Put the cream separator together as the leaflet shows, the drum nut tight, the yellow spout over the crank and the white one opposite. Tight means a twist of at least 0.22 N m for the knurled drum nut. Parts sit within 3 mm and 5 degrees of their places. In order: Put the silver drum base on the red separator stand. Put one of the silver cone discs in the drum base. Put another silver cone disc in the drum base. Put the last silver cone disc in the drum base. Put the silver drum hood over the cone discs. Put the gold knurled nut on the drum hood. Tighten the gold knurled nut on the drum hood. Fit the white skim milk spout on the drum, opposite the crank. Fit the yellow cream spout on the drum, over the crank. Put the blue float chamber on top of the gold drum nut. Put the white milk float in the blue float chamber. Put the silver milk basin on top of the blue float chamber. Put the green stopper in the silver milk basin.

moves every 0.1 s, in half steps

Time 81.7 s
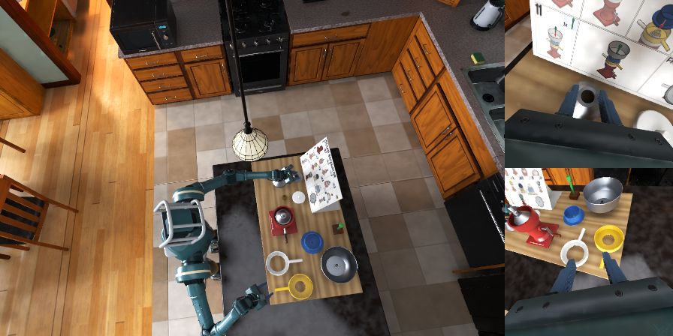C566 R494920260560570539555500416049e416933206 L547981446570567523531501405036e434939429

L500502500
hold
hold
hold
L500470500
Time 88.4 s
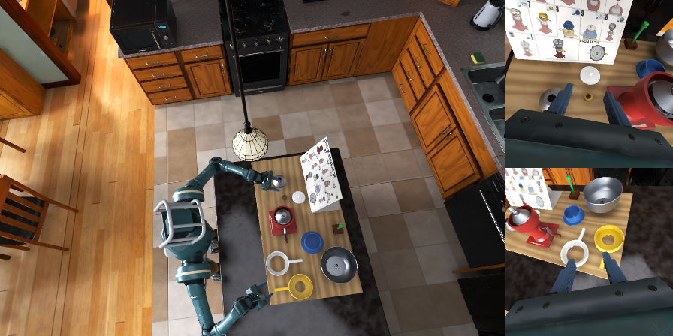C566 R494920260560570539555500416049e416933206 L513945416574567494492500400057e411936450

L491558601500494500500
L491556599500492500500
L494546581
L496534559500496500505
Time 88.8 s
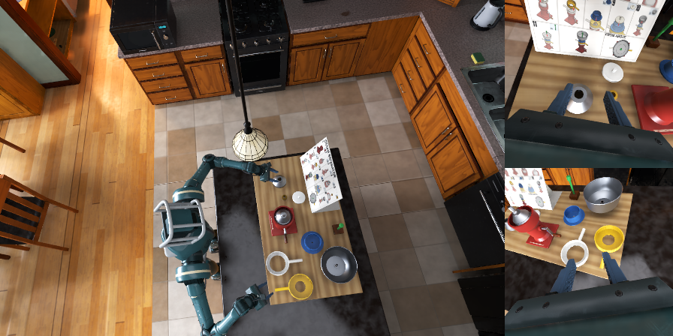C566 R494920260560570539555500416049e416933206 L511956435574567497496500400057e400935455

L498518531
hold
L500500500502498501497
hold
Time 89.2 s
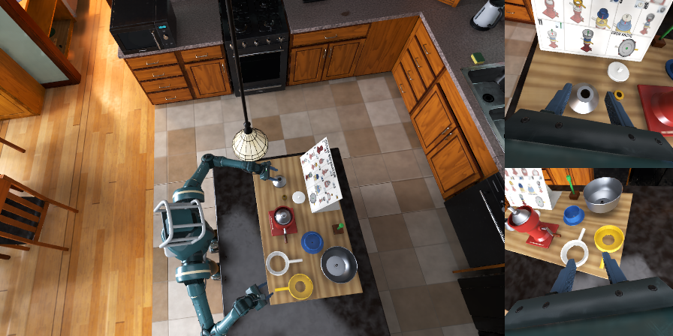C566 R494920260560570539555500416049e416933206 L511957437574568499498501400059e398934456

L500500500500500500500
L500500500
hold
hold
L509526498
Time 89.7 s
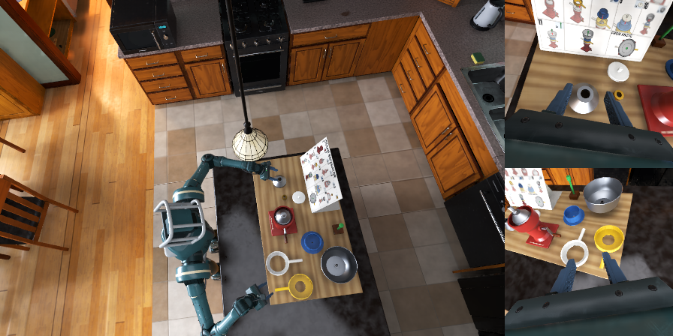C566 R494920260560570539555500416049e416933206 L511957437574567498497500400059e398934456

L519552497
L524570496
L523564498
L517552498
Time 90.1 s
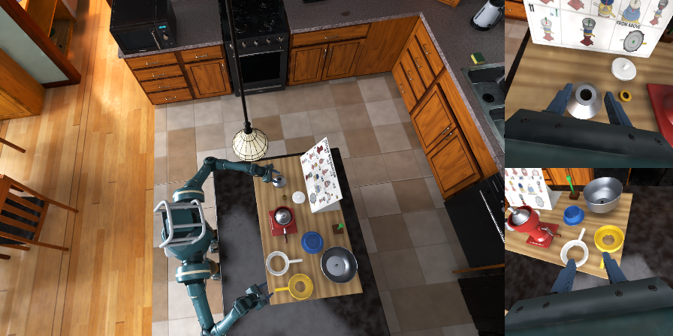C566 R494921260560570539555500416049e416933206 L515969437574568498497500400059e401940452

L513540499
L508522500
hold
hold
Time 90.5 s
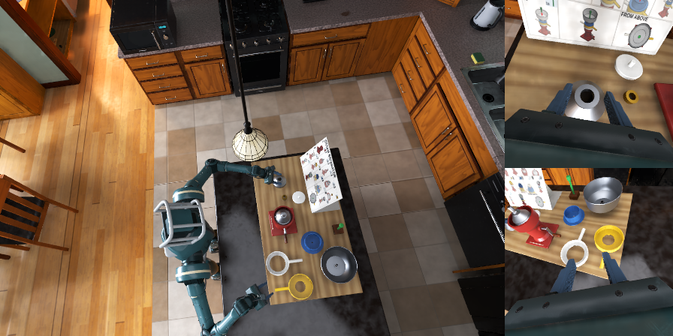C566 R494920260560570539555500416049e416933206 L517975437574568498497500400059e402942450

L498498499500500500460
L500500500500500500460
L500500500500500500460
L500500500500500500460
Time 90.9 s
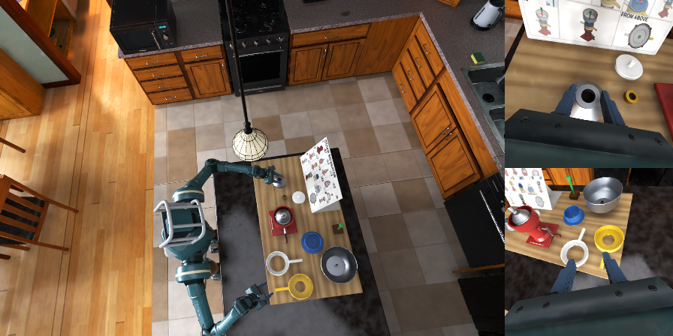C566 R494920260560570539555500416049e416933206 L517975437574567498497500400043e402942450

L500500500500500500490
L500500500500500500490
L500500500500500500490
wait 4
L500468500
L500440500
L499428502
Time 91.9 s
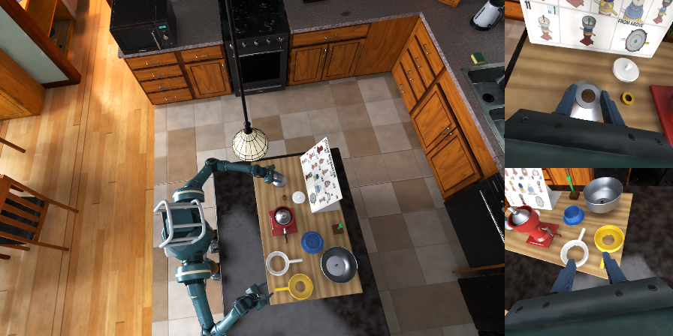C566 R494920260560570539555500416049e416933206 L517969437574568498497500400042e403940451

L500442500
L500464500
hold
hold
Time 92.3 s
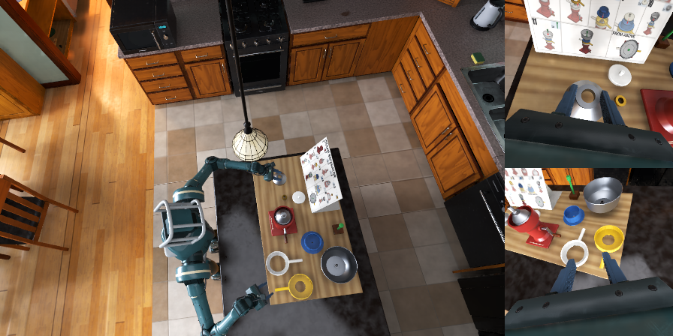C566 R494920260560570539555500416049e416933206 L517961437574568498497500400042e404937453

hold
L501482480500502500500
L501462459500504500500
L503440437500504500500
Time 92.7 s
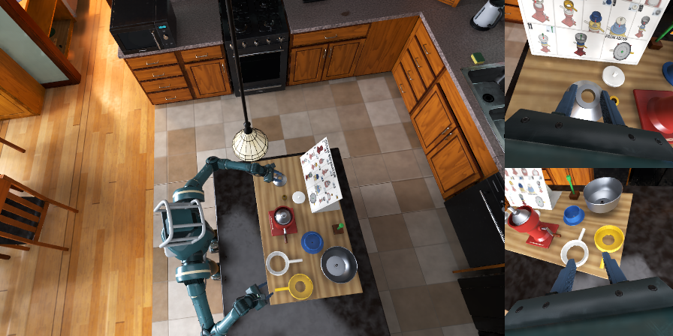C566 R494920260560570539555500416049e416933206 L517956432574568497496500400042e406937452

L502434426500506500500
L503428420500506500500
L503430422500506500500
L503428422500506500500
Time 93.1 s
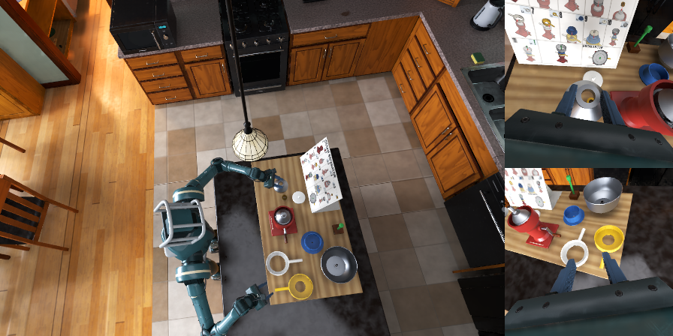C566 R494920260560570539555500416049e416933206 L518941415573568494492500400042e414935449

L502428424500506500500
L501426421500506500500
L501428421500506500500
L501430419500506500500
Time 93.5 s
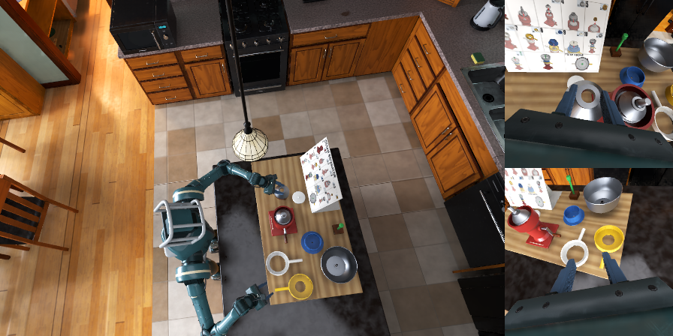C566 R494920260560570539555500416049e416933206 L518926399573568491487500401042e426931443

L503434416498506499500
L504444410498506499500
L504460404500506500500
L502480401500506500500
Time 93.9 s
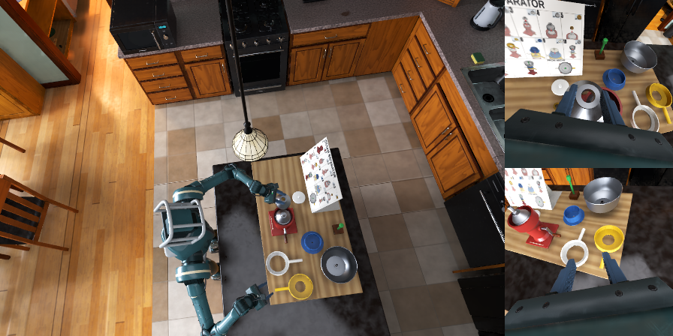C566 R494920260560570539555500416049e416933206 L519916380573568488483500401042e439925432

L502498403501506498500
L501508421501506498500
L500510446
L502508471498502499500
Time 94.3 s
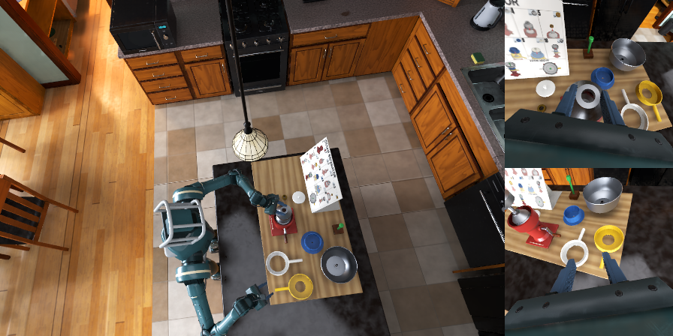C566 R494920260560570539555500416049e416933206 L520917365573567486480501402042e445924423

hold
hold
hold
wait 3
L498512501
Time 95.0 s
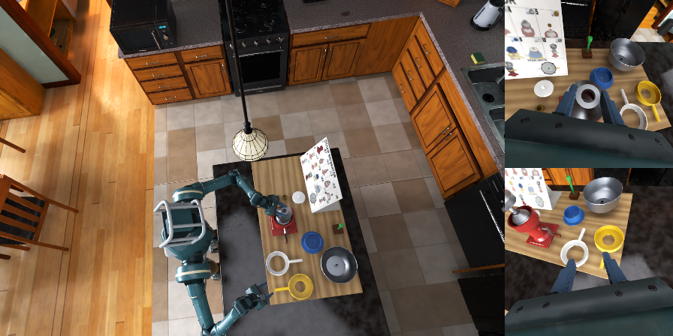C566 R494920260560570539555500416049e416933206 L520917365573567485480500402042e445924423

L495524503
L495532503
L498534501
L500546500
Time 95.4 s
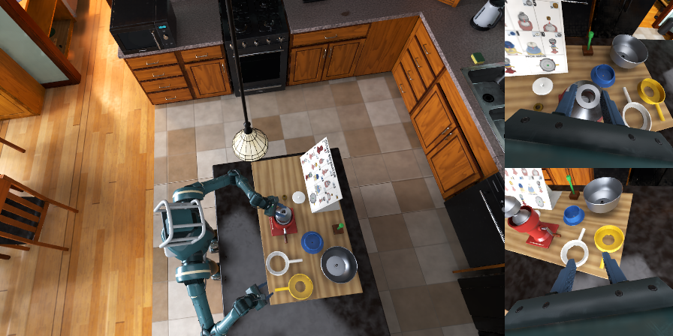C566 R494920260560570539555500416049e416933206 L519923365573567485480500402042e443928424

L500558500
L500558500
L500548500e485530500
L500536500
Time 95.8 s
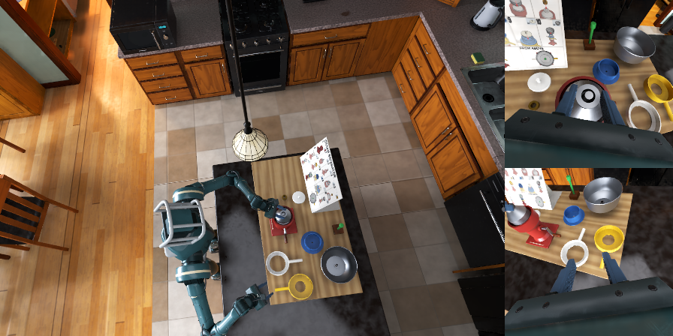C566 R494920260560570539555500416049e416933206 L519935365573567485480500402042e439934425

L501526498
L500512500
hold
hold
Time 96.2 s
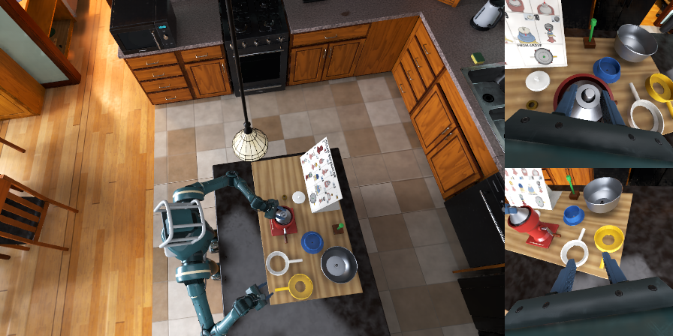C566 R494920260560570539555500416049e416933206 L519938365573567485480500402042e438936425

L500502500500500500517
hold
hold
hold
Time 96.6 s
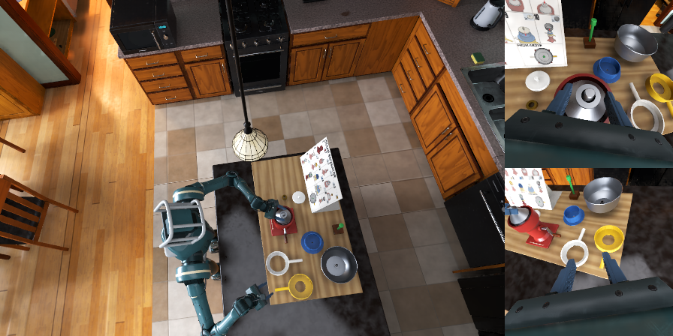C566 R494920260560570539555500416049e416933206 L519938365573567485480500402059e438937425

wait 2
L493470502499500502500
L487446509499498504500
L493450531499490512503
L505476557496480522500
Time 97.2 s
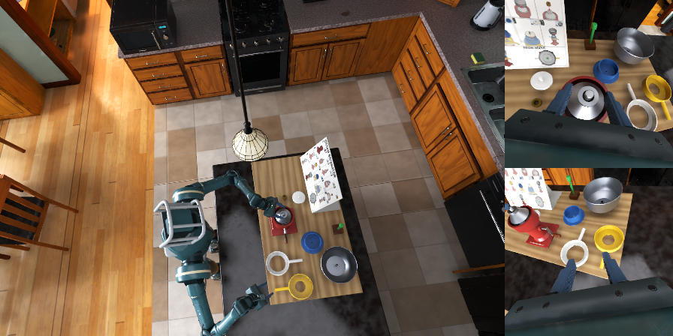C566 R494920260560570539555500416049e416933206 L518931368571570487483499401062e440932426

L513494572495474526495
L515506573494472528493
L513516566494472528500
L511524559494474528500
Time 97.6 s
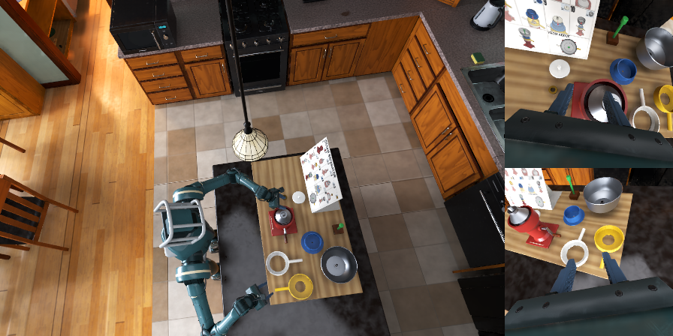C566 R494920260560570539555500416049e416933206 L520931381559580495500493400055e442927426

L508536554494474528500
L507546550494472528500
L505554543494472528500
L504560538494472528497
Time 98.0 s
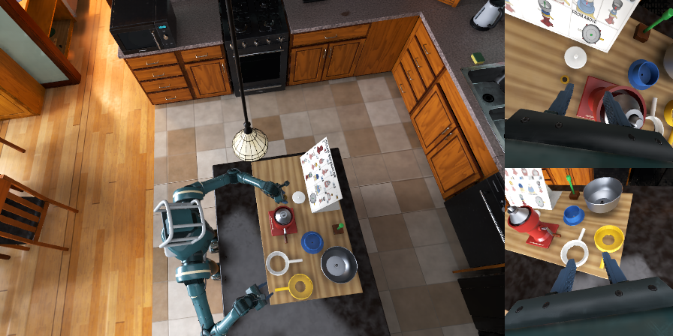C566 R494920260560570539555500416049e416933206 L522939392543590501521491403055e443926425

L503564536494474528500
L503564534494474528496
L503562536494474528500
L503562534495474526500
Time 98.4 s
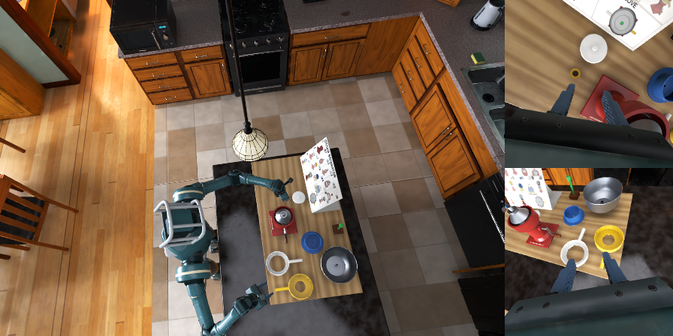C566 R494920260560570539555500416049e416933206 L522953400521598503543493410051e445927422

L503564534495474526500
L504560532495474526500
L501546525496480522500
L501532519498484516503
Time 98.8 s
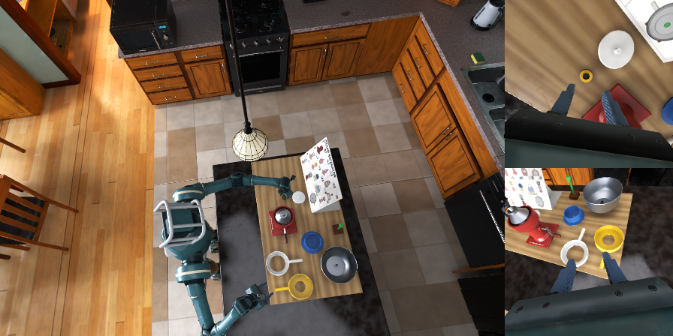C566 R494920260560570539555500416049e416933206 L522965407502600501559499419051e448924416

L499516510
L501506504
L500500500500500500496
L500500500500500500500
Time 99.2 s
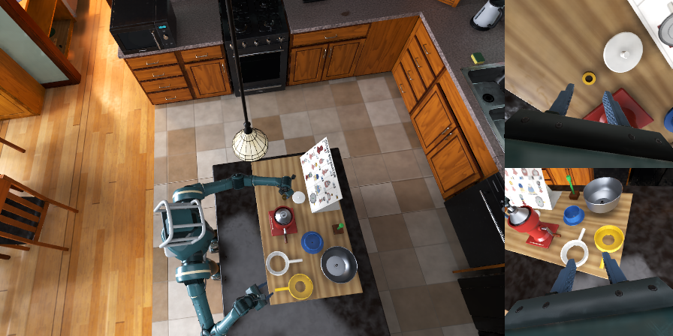C566 R494920260560570539555500416049e416933206 L522968408499600500562501422053e449923415

hold
hold
hold
L500522500
L500546500
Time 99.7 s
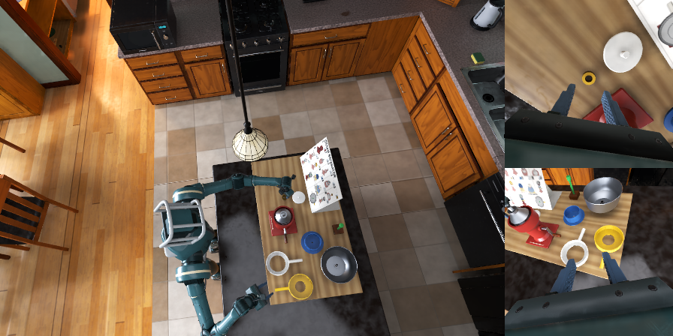C566 R494920260560570539555500416049e416933206 L522968408499600500562501422050e449924415

L500562500
L500564500
L501554498
L500544500
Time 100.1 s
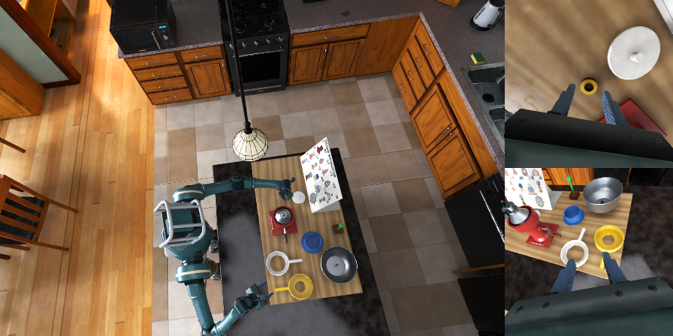C566 R494920260560570539555500416049e416933206 L522980408499600500562501422050e448928413

L500534500
L500530500
L500520500
hold
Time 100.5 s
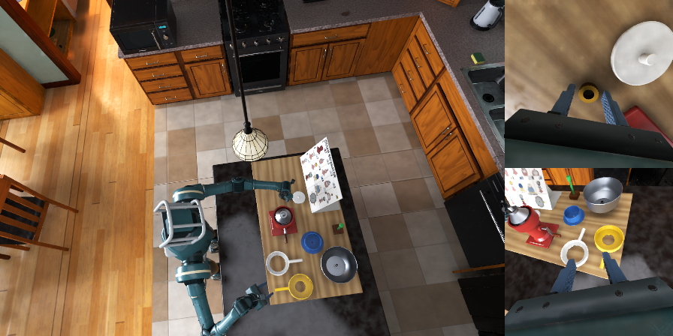C566 R494920260560570539555500416049e416933206 L522987408499600500562501422050e448930412

hold
hold
L500498500500500500460
L500500500500500500460
L500500500500500500460
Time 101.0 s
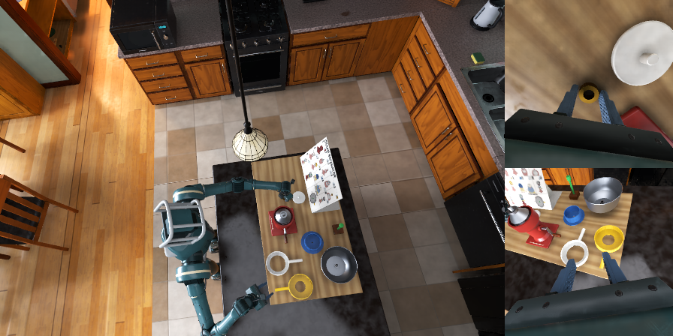C566 R494920260560570539555500416049e416933206 L522987408499600500562501422035e448930412

L500500500500500500465
hold
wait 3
L500468500e499498504
L500440500
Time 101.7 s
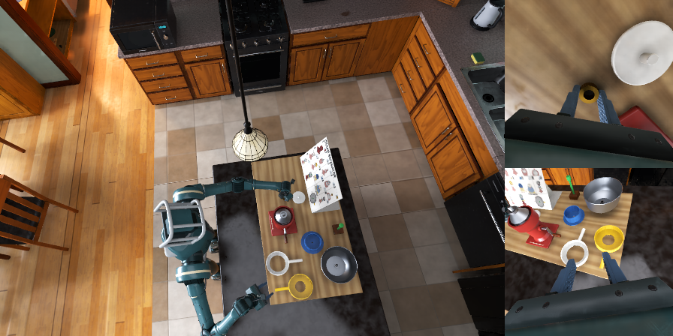C566 R494921260560570539555500416049e416933206 L522986408499600500562501422033e448930412

L500430500
L500442500
L500466500
L500488500
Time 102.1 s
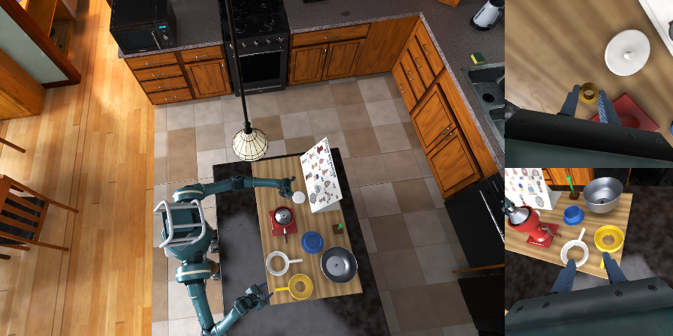C566 R494920260560570539555500416049e417933206 L522974408499600500562501422033e448926414

hold
hold
L500472494
L498440485
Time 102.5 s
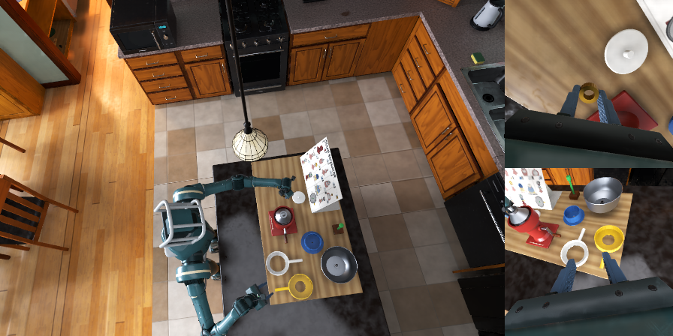C566 R494921260560570539555500416049e417933206 L522970407499600500562501422033e448926414

L498412479
L497402474
L496396468
L495400459e513446489
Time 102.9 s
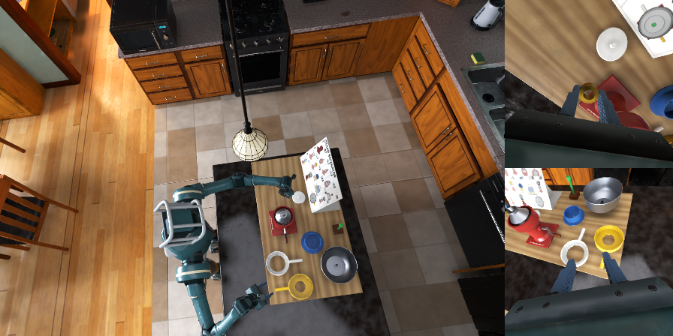C566 R494920260560570539555500416049e417933206 L522950401499600500562501422033e451918414

L494408446e514438487
L491418433e513434485
L489432418e511444476
L488448408e511448468
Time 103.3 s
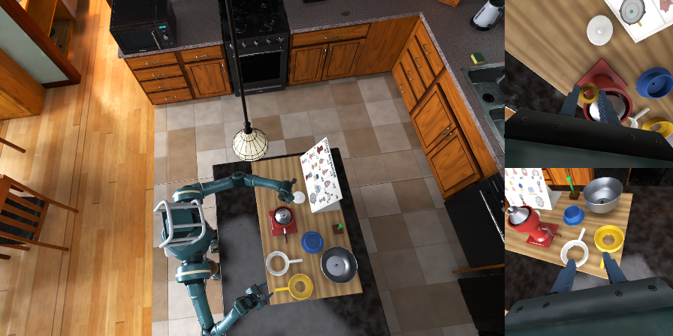C566 R494921260560570539555500416049e416933206 L520935389499600501562501422033e453905410

L488466399e508454463
L488480401e509456461
L489492418e505470466
L493496442e503478474
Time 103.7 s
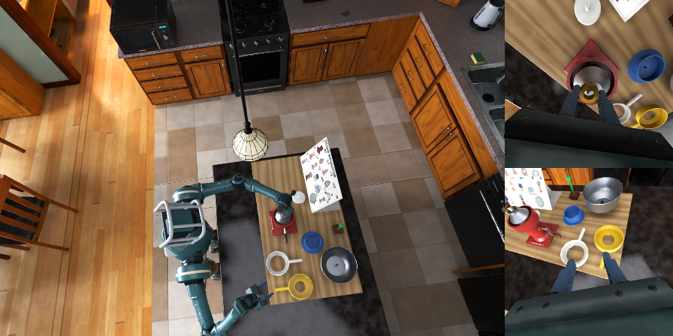C566 R494920260560570539555500416049e417933206 L518930368499600501562501422033e455897403

L496500470
hold
L500500500
hold
hold
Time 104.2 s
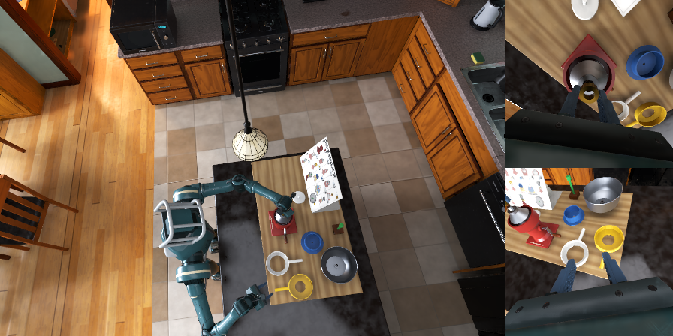C566 R494920260560570539555500416049e417933206 L518930365499600500562501422033e455896401

L500500500
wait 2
L500508500
L500516500
L500520500
L500518500
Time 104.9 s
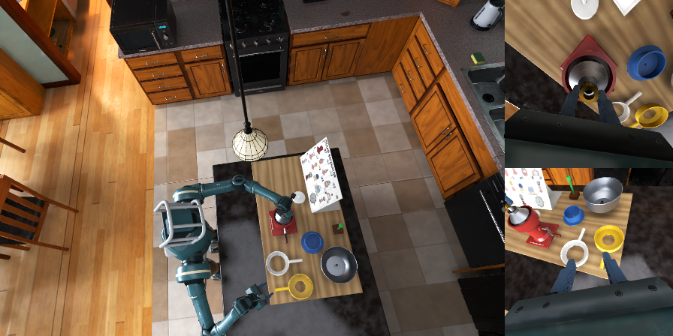C566 R494920260560570539555500416049e417933206 L518933365499600500562501422033e455897401

L498518499
L500516500
L500510500
hold
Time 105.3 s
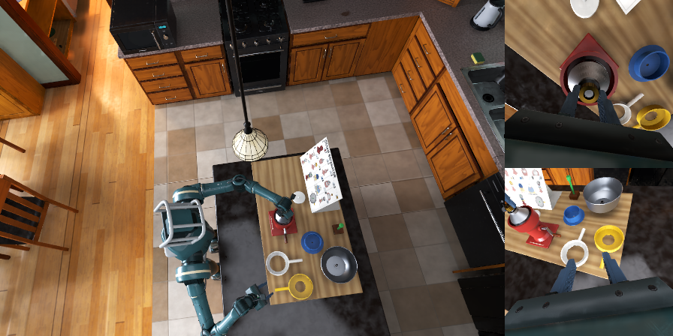C566 R494920260560570539555500416049e417933206 L518936365499600500562501422033e455899402

hold
L500502500500542500500
L500502500500584500500
L500502500500606500500
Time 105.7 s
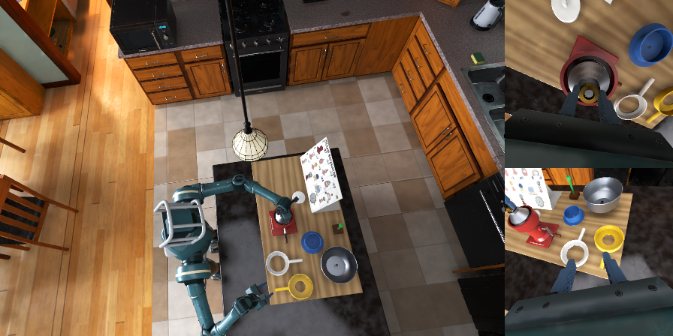C566 R494920260560570539555500416049e417933206 L518936365500600501529501404033e455899402

L500502500500606500500
L500502500500606500500
L500502500499604502500
L501502498499604502500
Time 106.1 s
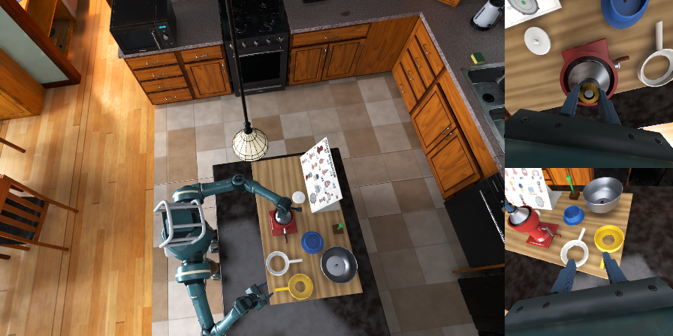C566 R494920260560570539555500416049e417933206 L518936365500600501455500411033e455898403

L501502498500606500500
L501502498500606500500
L501502498499606502500
L499502498499606502500
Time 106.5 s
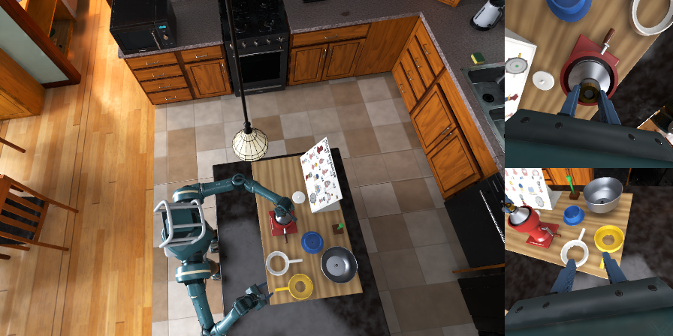C566 R494920260560570539555500416049e417933206 L518936366500600501406500466033e455897403

L499502498499606502500
L499502498499604502500
L499502498499604502500
L499502498499606502500
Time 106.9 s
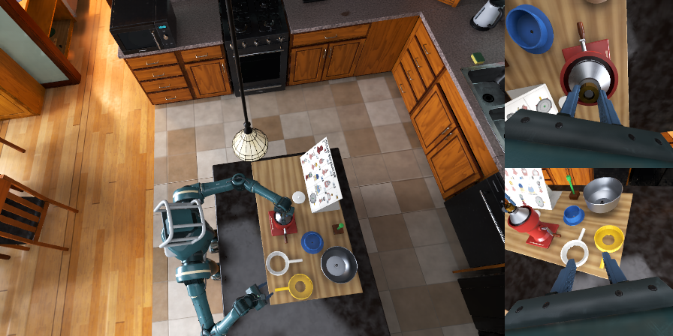C566 R494920260560570539555500416049e417933206 L518936365500600501408500539033e455896403

L499502498499606502500
L499502498499606502500
L498502499499606502500
L496502499499606502500
